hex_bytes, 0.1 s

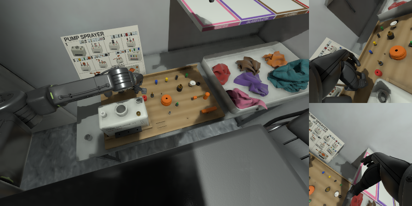R 140 158 453, 0 100 0, -26 0 97, 81, tips 13 -10 103, 18 89 104, 3 89 105, -11 90 102, -24 88 86. L -74 504 360, 0 100 1, -27 1 -96, 12, tips 14 -22 90, 14 -57 91, 6 -36 62, -8 -34 55, -18 -33 50. Base. Head -15 61. Camera 682, 0 88 48, 100 0 0

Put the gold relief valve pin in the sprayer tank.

7F980180280080080000080080080080080080080080080080080080080080080088E7658F67F1807716D71800800800800800800800800800800800800800800800800800800800800
